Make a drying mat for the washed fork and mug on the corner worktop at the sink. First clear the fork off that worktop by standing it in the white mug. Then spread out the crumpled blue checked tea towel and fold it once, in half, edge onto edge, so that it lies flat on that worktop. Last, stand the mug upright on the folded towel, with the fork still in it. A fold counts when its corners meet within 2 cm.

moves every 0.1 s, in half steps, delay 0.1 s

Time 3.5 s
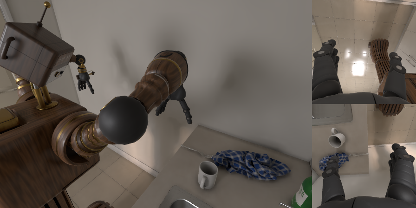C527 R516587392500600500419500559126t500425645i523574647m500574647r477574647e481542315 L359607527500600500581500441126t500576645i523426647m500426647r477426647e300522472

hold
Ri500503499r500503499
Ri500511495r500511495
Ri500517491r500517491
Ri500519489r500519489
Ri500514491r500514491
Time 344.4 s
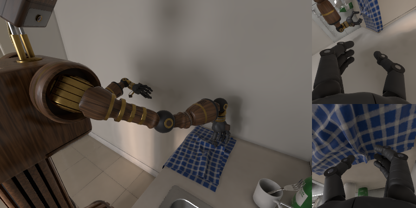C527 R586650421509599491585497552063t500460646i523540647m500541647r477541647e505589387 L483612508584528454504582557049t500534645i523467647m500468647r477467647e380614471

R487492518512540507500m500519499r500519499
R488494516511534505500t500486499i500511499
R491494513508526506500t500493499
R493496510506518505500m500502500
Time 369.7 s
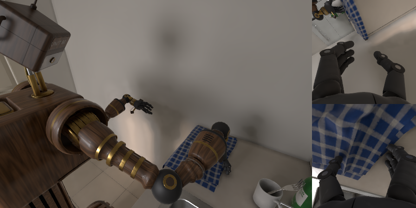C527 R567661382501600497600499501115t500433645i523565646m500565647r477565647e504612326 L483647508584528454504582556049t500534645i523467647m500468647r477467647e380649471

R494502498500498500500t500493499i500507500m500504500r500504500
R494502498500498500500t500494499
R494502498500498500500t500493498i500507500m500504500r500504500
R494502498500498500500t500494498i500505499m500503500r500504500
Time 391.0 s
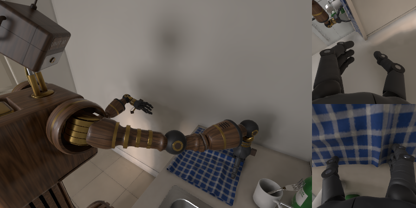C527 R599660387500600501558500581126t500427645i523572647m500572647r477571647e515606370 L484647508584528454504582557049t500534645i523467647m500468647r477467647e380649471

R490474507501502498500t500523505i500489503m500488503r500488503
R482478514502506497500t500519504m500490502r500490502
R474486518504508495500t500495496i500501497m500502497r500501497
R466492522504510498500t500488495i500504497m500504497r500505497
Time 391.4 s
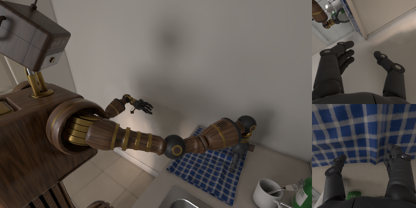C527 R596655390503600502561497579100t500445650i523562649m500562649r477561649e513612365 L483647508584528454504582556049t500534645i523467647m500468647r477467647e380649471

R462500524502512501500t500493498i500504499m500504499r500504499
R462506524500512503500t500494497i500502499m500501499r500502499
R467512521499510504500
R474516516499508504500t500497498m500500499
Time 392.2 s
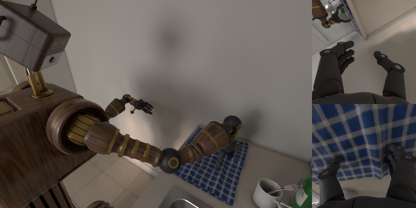C527 R586661397501600501569498572116t500432645i523566647m500566647r477566647e510621360 L483647508584528454504582557049t500534645i523467647m500468647r477467647e380649471

hold
R500504500t500497500i500502500m500503500r500503500
R502504501
R503502502t500495500i500504500m500504500r500504500
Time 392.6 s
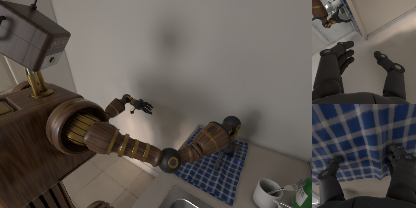C527 R586661397501600501569499572121t500430645i523568647m500569647r477568647e510621360 L483647508584528454504582557049t500534645i523467647m500468647r477467647e380649471

R505502504t500495500i500503500m500503500r500503500
R505502504t500495500i500503500m500503500r500503500
R505502504t500494500i500504500m500503500r500504500
R503502502i500503500
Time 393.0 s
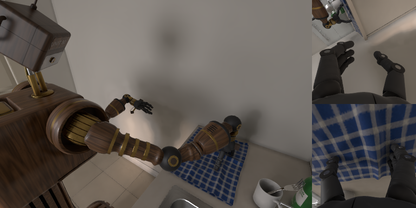C527 R587661398501600501569499572126t500424644i523572647m500573647r477572647e510620362 L483647508584528454504582556049t500534645i523467647m500468647r477467647e380649471

R502502501
Rt500501500
hold
Rt500502500
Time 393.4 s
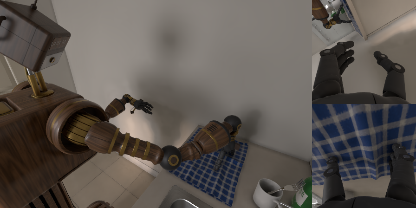C527 R587661398501600501569499572126t500421644i523574647m500574647r477574647e510620363 L483647508584528454504582556049t500534645i523467647m500468647r477467647e380649471

Rt500503501
hold
Rt500504502
hold
R503496500501502498500t500504502
R504490501504504498500t500504502
R508478503506508495500t500504501
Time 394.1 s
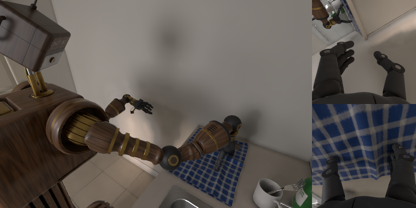C527 R587660398501600502570498571126t500424645i523574647m500574647r477574647e510620362 L483647508584528454504582556049t500534645i523467647m500468647r477467647e380649471

R512470504509514494500t500504500i500497500m500497500r500497500
R519466504514520491500t500504502i500497501m500497501r500497501
R528466503518526486500t500501499i500497500m500497500r500497500
R538468503523534482500t500502500i500499500m500499500r500499500
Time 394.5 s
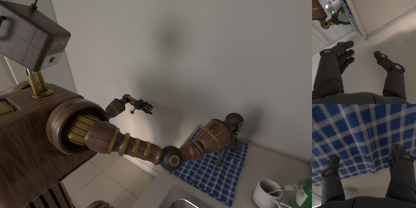C527 R591654400508599510578488561126t500428646i523572647m500571647r477572647e511618358 L483647508584528454504582556049t500534645i523467647m500468647r477467647e380649471

R545470503527538480500t500509502i500496501m500495501r500496501
R548472505527540480500t500502499i500496500m500496500r500496500
R550472507528540478500t500502499
R552476511528542478500t500500498m500497499r500497499
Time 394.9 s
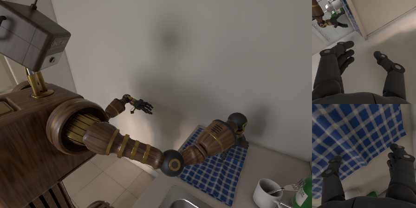C527 R602647401528593524588466532116t500433647i523568648m500567647r477568648e511616351 L483647508584528454504582557049t500534645i523467647m500468647r477467647e380649471

R551482515528542478500t500501499i500497499m500497499r500497499
R552488521528540478500t500502499i500497499m500496499r500497499
R552492523528540478500t500506500i500493500m500496500r500496500
R554494525528542478500t500503500i500496500m500495500r500495500
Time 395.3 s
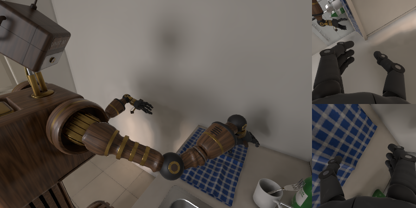C527 R614643405550581530586449494110t500434645i523564647m500562646r477564647e510618351 L483647508584528454504582557049t500534645i523467647m500468647r477467647e380649471

R553496526529542477500t500503500i500495500m500495500r500495500
R553500529527542477500t500502500i500496500m500495500r500495500
R555508530525540479500t500503500i500496500r500496500
R552520531524536481500
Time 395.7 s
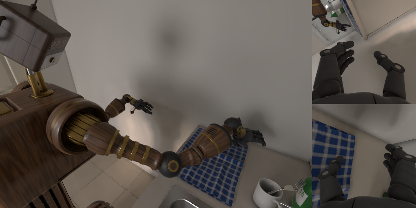C527 R626643411571565526569442457101t500438645i523558647m500557646r477558647e509622361 L483647508584528454504582557049t500534645i523467647m500468647r477467647e380649471

R546528529519530484500t500503500
R537530524512522487500t500501500m500498500r500498500
R527528520507514490500t500508501i500496501m500495501r500495501
R516520512504508495500t500501500i500499500m500499500r500499500
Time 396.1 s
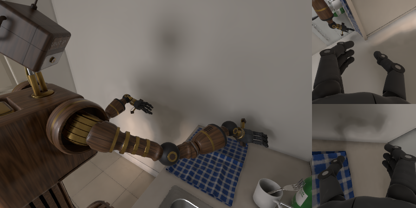C527 R636648416582554519552443436097t500440645i523556647m500556646r477556647e509621374 L483647508584528454504582557049t500534645i523467647m500468647r477467647e380649471

R511512505t500507500i500496500m500497500r500497500
R509512501t500499499i500501499m500502499r500502499
R509512501m500502500r500502500
R507512500m500503500
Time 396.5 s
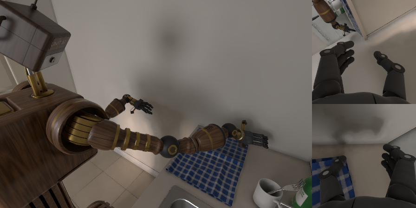C527 R639652418583553518550443435091t500445645i523554647m500554646r477554647e510617379 L483647508584528454504582557049t500534645i523467647m500468647r477467647e380649471

R506510502
R503508502i500501500
R500508500t500498500
R501508498
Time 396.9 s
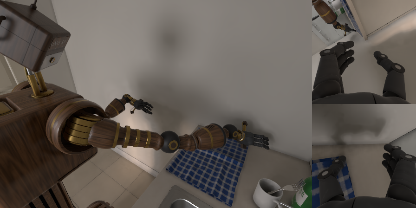C527 R640653418583552518550443434093t500445645i523556646m500556647r477556647e511615381 L483647508585528454504582557049t500534645i523467647m500468647r477467647e380649471

Rt500496500
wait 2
Rt500496499
Rt500495499
R500506500
R500500500
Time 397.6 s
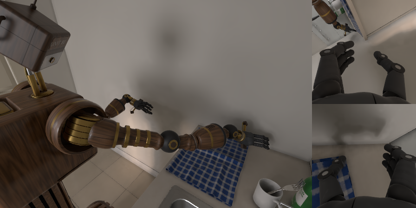C527 R640653418583552518550443434094t500444645i523556646m500556647r477556647e511614381 L483647508584528454504582557049t500534645i523467647m500468647r477467647e380649471

R498492499t500495500
R497482498t500495500
R492474494t500498500
R486466492t500502500
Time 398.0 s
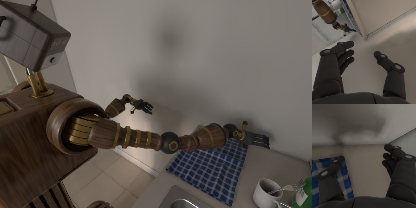C527 R640650418583553518550443435099t500439645i523556646m500556647r477556647e510617378 L484647508584528454504582556049t500534645i523467647m500468647r477467647e380649471

R481466489t500503500
R481472486
R484482491
R494492495
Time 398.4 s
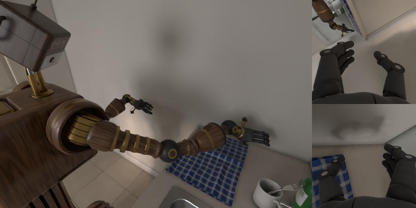C527 R636644415583553517550443435097t500441645i523556646m500556647r477556647e509622371 L483647508584528454504582557049t500534645i523467647m500468647r477467647e380649471

R498498499
hold
hold
R498496496497498500500t500497500i500504500m500504500r500504500
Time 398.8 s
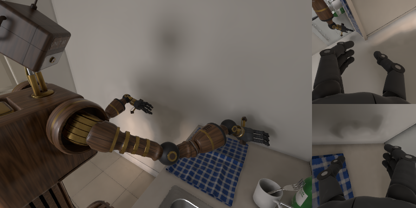C527 R636644415583553517550443435096t500442645i523556646m500556647r477556647e509622371 L483647508584528454504582556049t500534645i523467647m500468647r477467647e380649471

R493492492492498501500
R491488486482496504500
R488484479474492508500
R480478470466490512500
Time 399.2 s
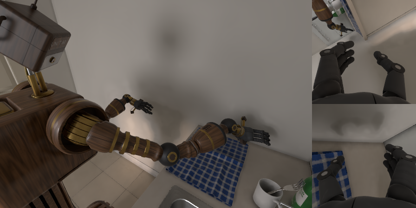C527 R634642413581556514553438442102t500439645i523559647m500559647r477559647e509621369 L483647508584528454504582556049t500534645i523467647m500468647r477467647e380649471

R472472464461486516500
R465466457456482520500
R458462449449480522500
R451466445448478524500
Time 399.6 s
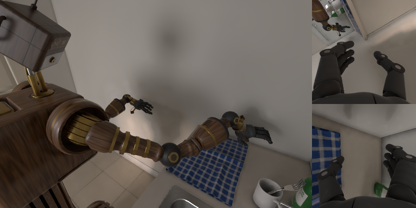C527 R627636404572569503567431471103t500439645i523560646m500559647r477560647e511619365 L483647508584528454504582556049t500534645i523467647m500468647r477467647e380649471

R449470441450478528500
R450480433450478528500
R452490427449478525500
R455502423449478525500
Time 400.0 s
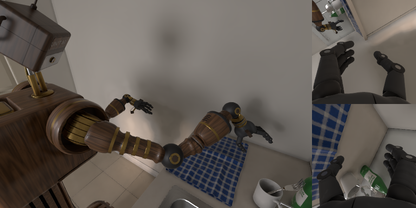C527 R616631390559579485581442509103t500439645i523560646m500559647r477560647e511617359 L483647508584528454504582556049t500534645i523467647m500468647r477467647e380649471

R459508418449480525500
R461512417449480522500
R462512420451480523500
R463506428455482524500
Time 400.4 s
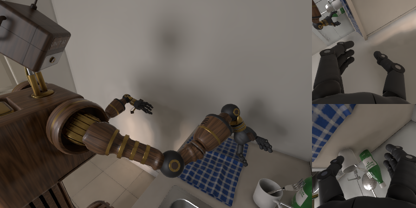C527 R607633371550579463584466542103t500439645i523560646m500559647r477560647e510617348 L483647508584528454504582556049t500534645i523467647m500468647r477467647e380649471

R468502439460484520500
R473500453467488518500
R479498465475492514500
R488498476483496510500
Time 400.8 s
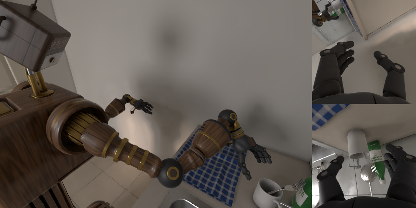C527 R600633359543573447582493557103t500439645i523560646m500559647r477560647e508617341 L483647508584528454504582557049t500534645i523467647m500468647r477467647e380649471

R492500484490498507500
hold
R498498499
R499498502500500500500
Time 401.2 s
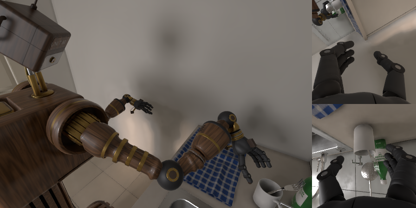C527 R598633356541571443581500559103t500439645i523560646m500559647r477560647e508617340 L483647508584528454504582557049t500534645i523467647m500468647r477467647e380649471

hold
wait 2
R502504494
R505510489
R512520484
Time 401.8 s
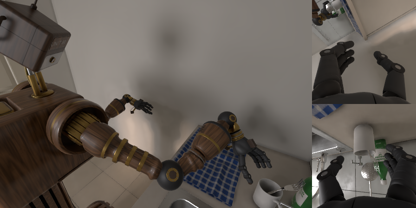C527 R599634355541571443581500559103t500439645i523560646m500559647r477560647e508617340 L483647508584528454504582556049t500534645i523467647m500468647r477467647e380649471

R517528477
R521536471
R524538468t500501500i500498500m500499500r500498500
R522536469
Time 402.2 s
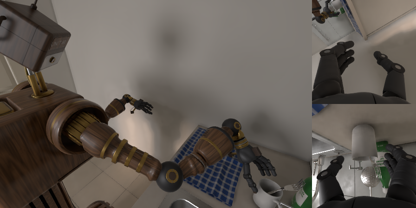C527 R604642349541571443581500559102t500439645i523559646m500559647r477559647e507617339 L483647508584528454504582557049t500534645i523467647m500468647r477467647e380649471

R517532473t500503500i500497500m500497500r500497500
R511522481t500506500m500498500r500499500
R507512490t500502500i500498500m500497500r500498500
R504504495t500505501i500496500m500497500r500497500
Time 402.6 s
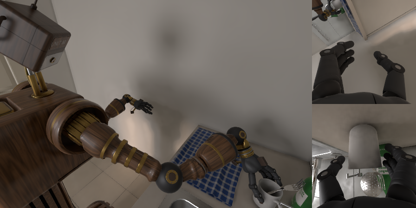C527 R607647344541571443581500559096t500443645i523557646m500557647r477557647e507618339 L483647508584528454504582557049t500534645i523467647m500468647r477467647e380649471

Rt500499500i500499500m500499500r500499500
Rt500504501i500497501m500497501r500497501
Rt500502500i500495500m500496500r500496500
Rt500503500m500495500
Rt500503500i500496500
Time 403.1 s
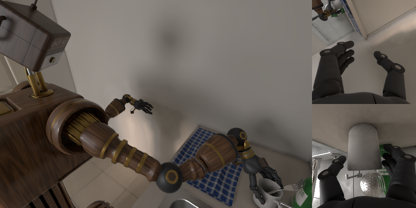C527 R607647344541571443581500559090t500445645i523552647m500553647r477553647e507618338 L483647508584528454504582557049t500534645i523467647m500468647r477467647e380649471

Ri500495500m500496500r500496500
Rt500502500i500495500m500495500r500496500
Rt500503500i500495500m500495500r500495500
Rt500504500i500495500m500495500r500496500
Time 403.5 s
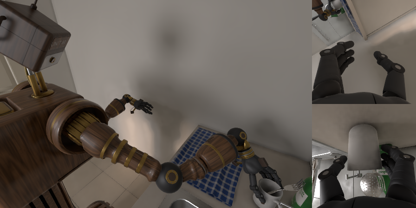C527 R607647344541571443581500559083t500447645i523547647m500548647r477549647e507618338 L483647508584528454504582557049t500534645i523467647m500468647r477467647e380649471

Rt500504500i500495500m500495500r500495500
Rt500504500i500495500m500499500r500495500
Rt500504500i500495500m500501500r500495500
Rt500504500i500499500m500501500r500495500
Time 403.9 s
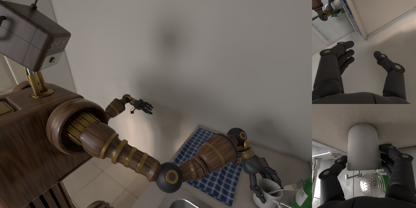C527 R607647344541571443581500559077t500451645i523543647m500546647r477544647e507618339 L483647508584528454504582556049t500534645i523467647m500468647r477467647e380649471

Rt500499500r500495500
Rt500500499r500500499
Rt500511500i500494500m500494500r500495500
Rt500523497i500488499m500489499r500490499
Rt500530495i500484498m500485498r500485498
Rm500486499
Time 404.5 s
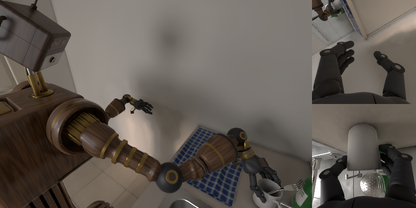C527 R607647344541571443581500559072t500454645i523541646m500544646r477541646e507618338 L483647508584528454504582557049t500534645i523467647m500468647r477467647e380649471

Rt500529495i500482498m500484499r500484498
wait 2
R498496503
R497492508
R497486515
R495480521500498500500
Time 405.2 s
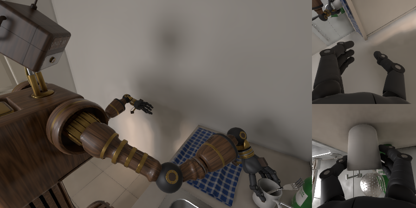C527 R607647345541571443581500559072t500454645i523541647m500544647r477540646e507618340 L484647508584528454504582557049t500534645i523467647m500468647r477467647e380649471

R490476530500494500500
R489472539498492499500
R489472552498492499500
R487474562500490500500
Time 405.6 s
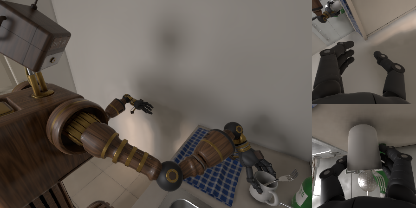C527 R605642353544571445578500563072t500454645i523541647m500544647r477540646e508619343 L483647508584528454504582557049t500534645i523467647m500468647r477467647e380649471

R487476575500486500500
R487476582500484500500
R484480590501482498500
R481484597501480498500
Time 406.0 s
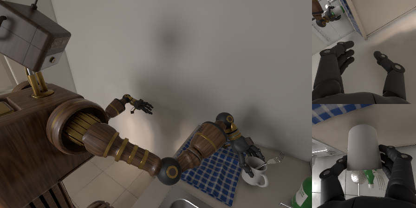C527 R602637370550571450571500571072t500454645i523541647m500544647r477540646e507624353 L484647508584528454504582557049t500534645i523467647m500468647r477467647e380649471

R478490601500480500500
R478494601500480500500
R477496599500480500500
R477496599500480500500
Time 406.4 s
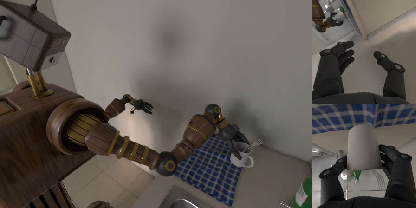C527 R598636393557571459559500581072t500454645i523541647m500544647r477540646e505629368 L484647508584528454504582557049t500534645i523467647m500468647r477467647e380649471

R479498593498480499500
R479500586500482497500
R483508577501486498500
R487514565500488500500
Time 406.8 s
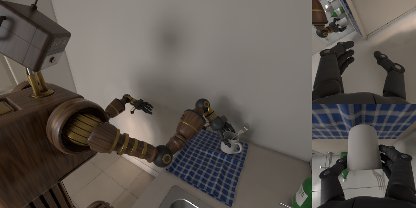C527 R594636414562571467547500588072t500454645i523541647m500544647r477540646e501633381 L484647508584528454504582556049t500534645i523467647m500468647r477467647e380649471

R489518552500490500500
R491518543500492500500
R492516531
R495514521501498498500
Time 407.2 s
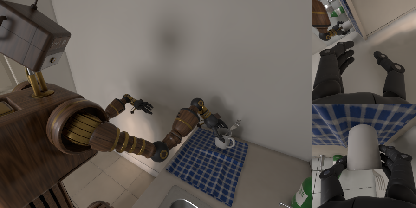C527 R592641425564571471541501591072t500454645i523541647m500544647r477540646e498635388 L484647508584528454504582556049t500534645i523467647m500468647r477467647e380649471

R496508512
R497504508
hold
R497498500
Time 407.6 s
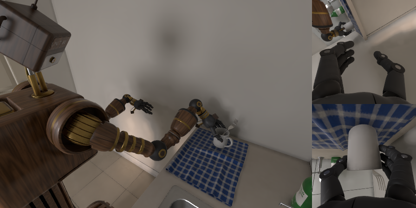C527 R592643428565571472540500592072t500454645i523541647m500544647r477540646e497635390 L484647508584528454504582557049t500534645i523467647m500468647r477467647e380649471

hold
hold
R498502499
R498508499
R498508499
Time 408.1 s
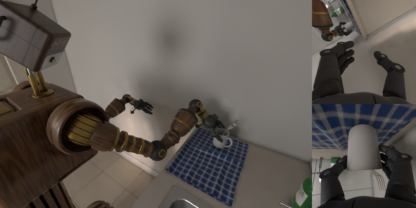C527 R592644428565571472540500592072t500454645i523541647m500544647r477540646e496636389 L484647508584528454504582556049t500534645i523467647m500468647r477467647e380649471

R497506500
R497504500
R498502499
hold
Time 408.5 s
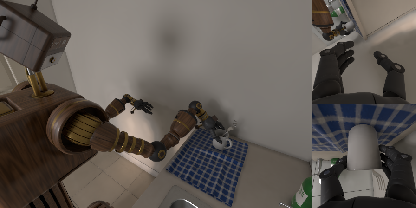C527 R591646428565571472540500592072t500454645i523541647m500544647r477540646e496637389 L484647508584528454504582556049t500534645i523467647m500468647r477467647e380649471

R498498499
hold
R500498500t500522497i500487498m500488499r500488499
Rt500508500i500495500m500496500r500496500
R497498500t500499500i500501500m500501500r500501500
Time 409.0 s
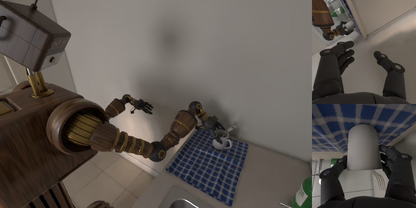C527 R592647427565571472540500592072t500454645i523541646m500544647r477541646e496637389 L483647508584528454504582556049t500534645i523467647m500468647r477467647e380649471

Rt500498500i500502500m500502500r500502500
Rt500497500i500503500m500503500r500503500
Rt500496500i500504500m500504500r500504500
Rt500488500i500513500m500512500r500515500
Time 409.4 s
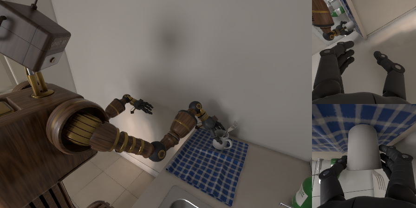C527 R592647428565571472540500592078t500451645i523544647m500547647r477543647e496637389 L483647508584528454504582556049t500534645i523467647m500468647r477467647e380649471

Rt500487500i500516500m500513500r500517500
Rt500490500r500513500
hold
hold
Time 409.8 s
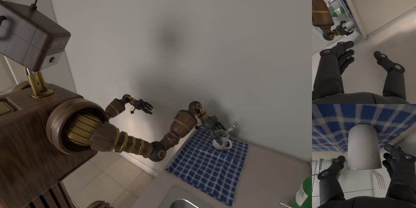C527 R591647428565571472540500592101t500440645i523559647m500559647r477559647e496637389 L483647508584528454504582556049t500534645i523467647m500468647r477467647e380649471

hold
hold
hold
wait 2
R497494500
